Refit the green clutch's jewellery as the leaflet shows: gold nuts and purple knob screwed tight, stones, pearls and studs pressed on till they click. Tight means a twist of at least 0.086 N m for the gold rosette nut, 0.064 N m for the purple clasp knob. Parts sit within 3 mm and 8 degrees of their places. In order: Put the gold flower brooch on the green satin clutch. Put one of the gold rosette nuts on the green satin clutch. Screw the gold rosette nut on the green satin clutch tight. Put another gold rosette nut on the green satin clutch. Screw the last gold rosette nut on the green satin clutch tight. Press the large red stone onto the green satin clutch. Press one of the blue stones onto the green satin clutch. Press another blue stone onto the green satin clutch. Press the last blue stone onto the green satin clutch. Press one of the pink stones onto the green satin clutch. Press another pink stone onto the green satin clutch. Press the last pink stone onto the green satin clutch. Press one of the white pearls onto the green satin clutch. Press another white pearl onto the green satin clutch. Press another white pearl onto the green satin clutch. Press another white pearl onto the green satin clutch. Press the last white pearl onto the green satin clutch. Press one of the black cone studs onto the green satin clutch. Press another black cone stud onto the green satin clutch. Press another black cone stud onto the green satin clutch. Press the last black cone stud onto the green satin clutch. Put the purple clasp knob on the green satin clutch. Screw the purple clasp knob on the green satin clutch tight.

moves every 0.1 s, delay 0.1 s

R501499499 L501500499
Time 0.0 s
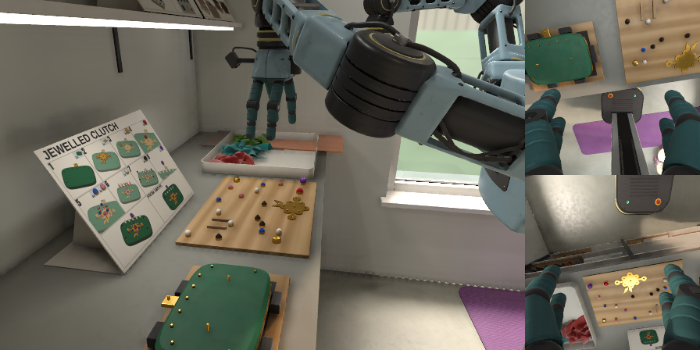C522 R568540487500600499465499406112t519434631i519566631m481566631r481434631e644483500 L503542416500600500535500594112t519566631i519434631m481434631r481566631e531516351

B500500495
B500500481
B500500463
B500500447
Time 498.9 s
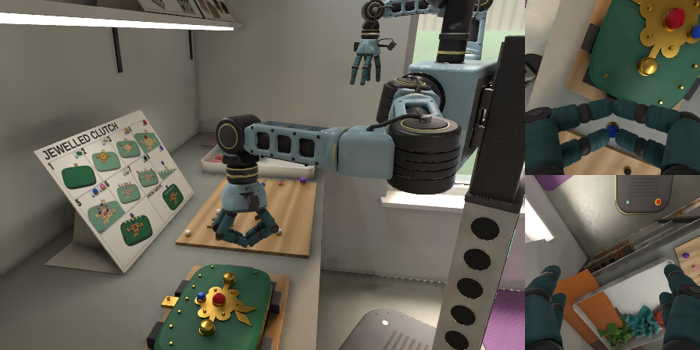C522 R588540577500600499438499422112t519434631i519566631m481566631r481434631e664483566 L490600399505599487403501475000t519507608i519494608m481490609r481511609e554542370

L492491449
L493493448499497501500
L494495448499497500500e506500499
L494497448499497500500e505501499
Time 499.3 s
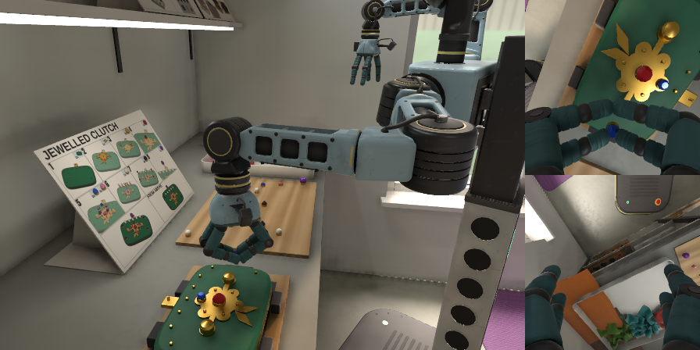C522 R588540577500600499438499422112t519434631i519566631m481566631r481434631e664483566 L487597383505599487404501471000t519507608i519494608m481490609r481511609e558541369

L494500449499497500500
L495504453499497501500
L497508460499497501500
L499514471
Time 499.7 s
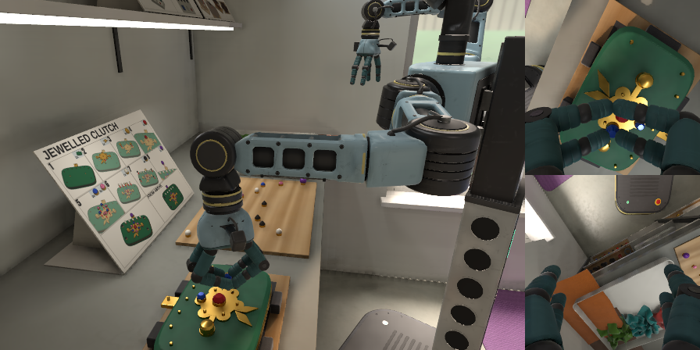C522 R588540577500600499438499422112t519434631i519566631m481566631r481434631e664484566 L486598366506599487405501468000t519507608i519494608m481490609r481511609e559541368

L500518482
L500518491
L500515497
L501509499
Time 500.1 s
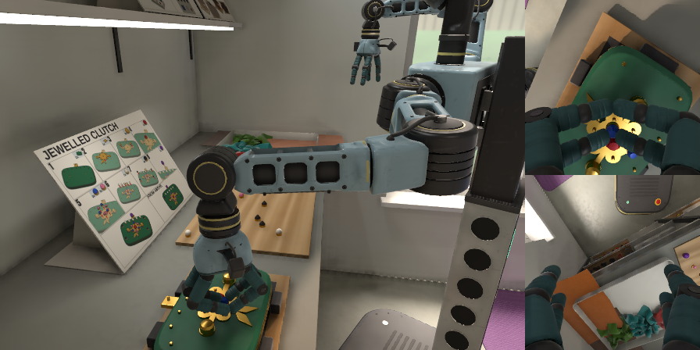C522 R588540577500600499438499422112t519434631i519566631m481566631r481434631e664484566 L485603360506599487406501467000t519507608i519494608m481490609r481511609e559541369

hold
hold
hold
L500500501
L499502501
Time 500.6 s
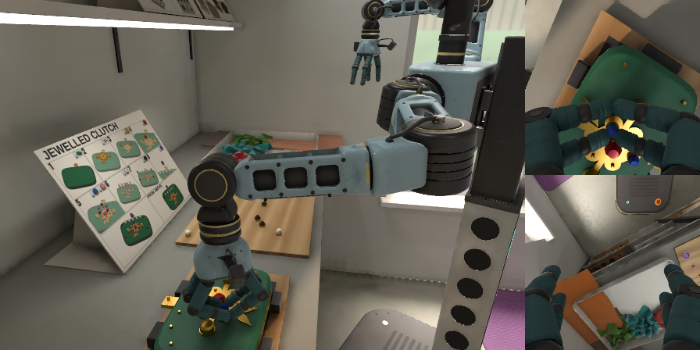C522 R588540577500600499438499422112t519434631i519566631m481566631r481434631e664484566 L485605360505599486406501467000t519507608i519494608m481490609r481511609e558541369

L499503500e498504501
L500504500
L501504500
hold
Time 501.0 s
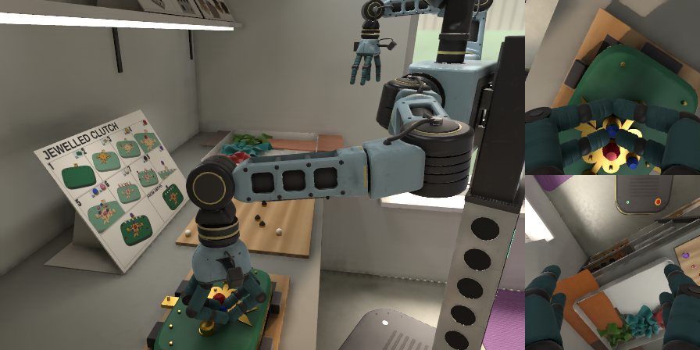C522 R588540577500600499438499422112t519434631i519566631m481566631r481434631e664483566 L485606360505599486406501467000t519507608i519494608m481490609r481511609e558542369

L501501501
hold
hold
hold
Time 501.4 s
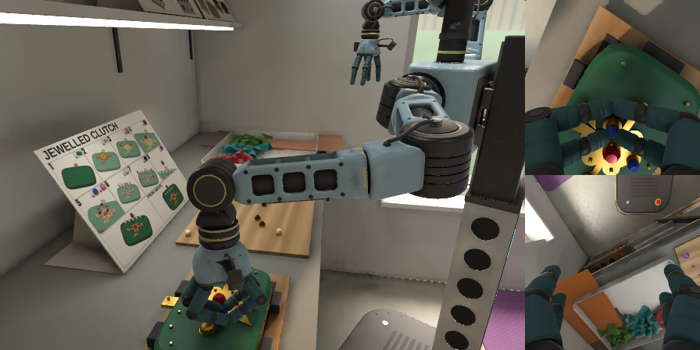C522 R588540577500600499438499422112t519434631i519566631m481566631r481434631e664483566 L485607360505599486406500467000t519507608i519494608m481490609r481511609e558543369

L501501500t500499499i500502498m500506496r500494496
L501502500t500498499i500503498
L502504500r500493496
L502504500i500503498
L502505500
hold
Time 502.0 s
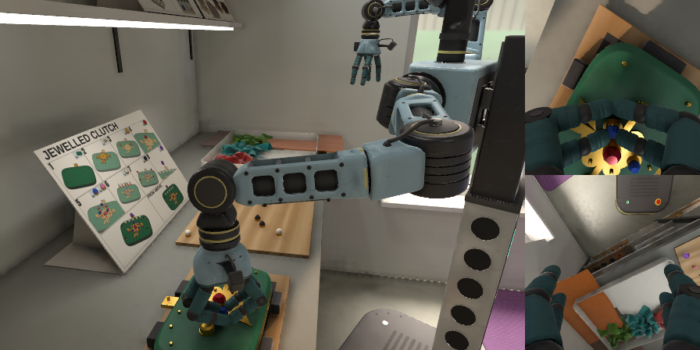C522 R589540578500600499438499422112t519434631i519566631m481566631r481434631e664483566 L485608360505599487406500467000t519506608i519494608m481490609r481511609e558543369

Lm500506496
Lr500493496
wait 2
L501502500
L501500500
L501498500
L501496500
L501495500
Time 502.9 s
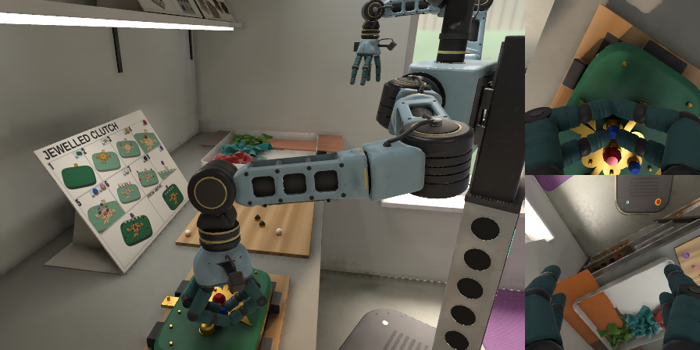C522 R588540577500600499438499422112t519434631i519566631m481566631r481434631e664483566 L485608360505599487406500467000t519506608i519494608m481490609r481511609e558543369

L501494500
hold
L501496500
Li500502499m500502500r500497499
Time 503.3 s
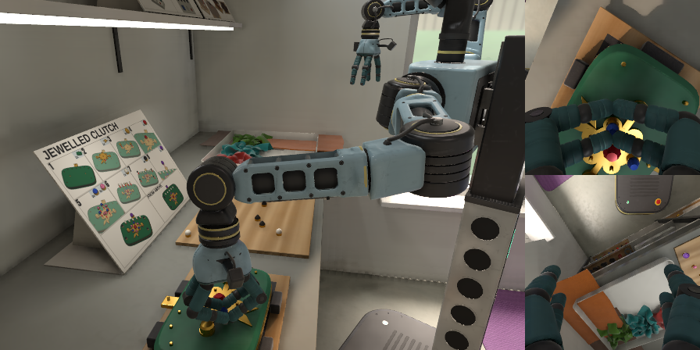C522 R588540577500600499438499422112t519434631i519566631m481566631r481434631e664483566 L485606360505599486406500467000t519506608i519494608m481493607r481507607e558542369

Li500503498m500502499
Lt500498499i500504498m500503499r500497499
Lm500504498
L501495502t500499499i500502498m500502498r500498498
L502489504t500504500i500496500m500496500r500504500
L503484512t500511501i500489501m500489502r500510501
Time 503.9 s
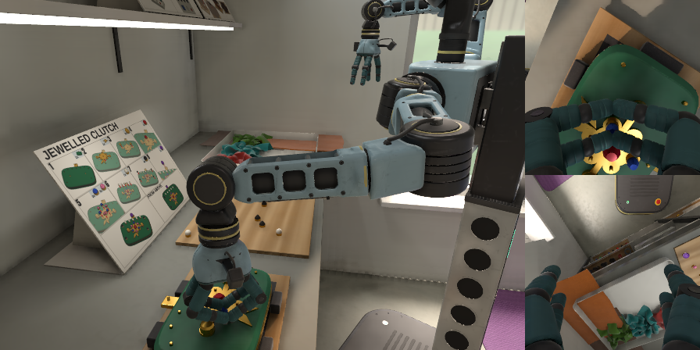C522 R588540577500600499438499422112t519434631i519566631m481566631r481434631e664483566 L485606360505599486406501467000t519506608i519494608m481494607r481506607e558542369

L505482523500499500500t500512502i500488502m500488502r500512502e504500499
L506483537500498500500i500490501e503502500
Re500501500 L507485551500497500500e500502500
L507487560500496500500t500501500i500498500e495500501
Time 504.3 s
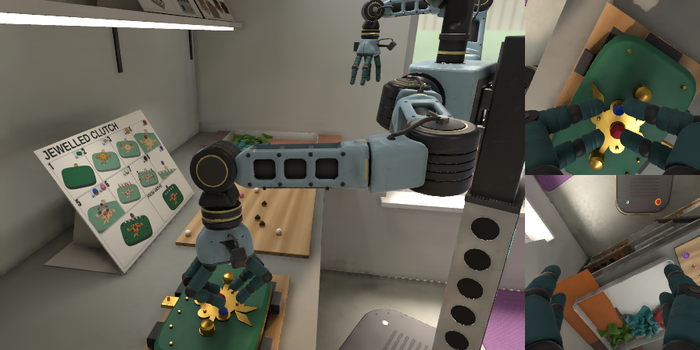C522 R588540577500600499438499422112t519434631i519566631m481566631r481434631e664483566 L486601366505599486406500466018t519518609i519483609m481483609r481517609e559542368

L507491566500496499500e489500502
L507493569501496499500e485500503
L507495571501496499500e478500505
L507497571501495499500e475499506
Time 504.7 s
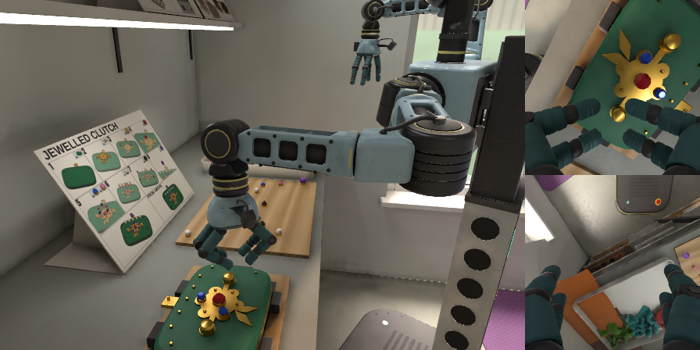C522 R588540577500600499438499422112t519434631i519566631m481566631r481434631e664483566 L487598386505599486407500462021t519519609i519481609m481481609r481519609e557542369

L508499570501495500500e472499508
L509500568501495500500e470498510
L510501567501496500500e466497513
L510502567501496499500e463496516
